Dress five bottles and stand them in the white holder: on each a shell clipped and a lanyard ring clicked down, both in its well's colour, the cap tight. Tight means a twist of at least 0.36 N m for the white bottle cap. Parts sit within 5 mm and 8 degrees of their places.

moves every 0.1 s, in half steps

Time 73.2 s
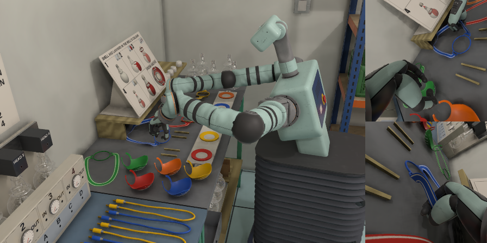C528 R470698606488599511433500425000t511548583i520520577m505538553e553663658 L475672538499600500581500441009t514476591i515445592m505463563e546626471

R520492527492516494500
R522496529491520491500
R522496529491520491500
R522496531491520491500
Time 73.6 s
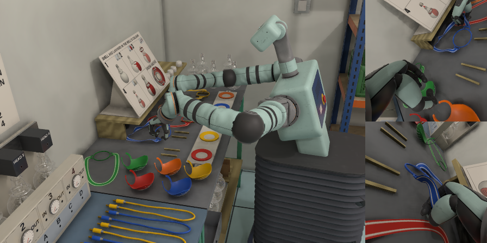C528 R475698612494600506424499435000t511548583i520520577m505538553e555664666 L475673538500600500581500441009t514476591i515445592m505463563e546626471

R524496532491520491500
R522494529490520493500
R515494519
R508496506498504498500
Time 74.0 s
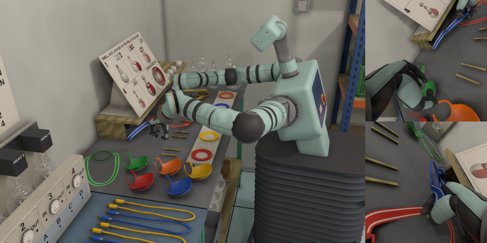C528 R478698618500600500416500446000t511548583i520520577m505539553e558665672 L475673538499600500581500441009t514476591i515445592m505463563e546626471

hold
hold
R504496502
L504496502
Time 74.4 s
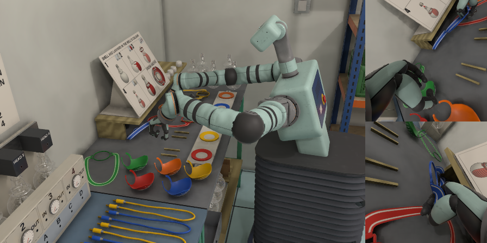C528 R478698617500600500416500446000t511548583i520520577m505539553e558665672 L475673538499600500581500441009t514476591i515445592m505463563e546626471

hold
hold
R508496504
R512496507
